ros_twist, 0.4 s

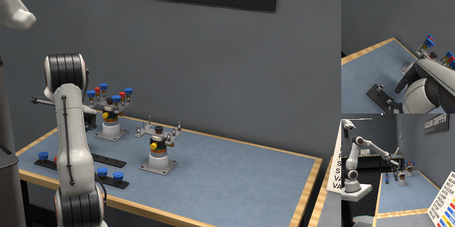R 363 544 56, 0 -1 -100, 84 54 0, 13, tips 21 42 177, 22 91 178, 9 62 106, -14 57 94, -30 55 84. Camera -455 -955 917, 60 69 -41, 76 -65 1

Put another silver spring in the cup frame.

twist: {linear: {x: -0.002, y: -0.002, z: -0.025}, angular: {x: 0.00, y: 0.00, z: 0.00}}
gripper: {position: 0.013}
thumb: {thumb_x: 0.000, thumb_y: 0.000, thumb_z: 0.000}
index: {index_x: 0.000, index_y: 0.000, index_z: 0.000}
middle: {middle_x: 0.000, middle_y: 0.000, middle_z: 0.000}
ring: {ring_x: 0.000, ring_y: 0.000, ring_z: 0.000}
little: {little_x: 0.000, little_y: 0.000, little_z: 0.000}
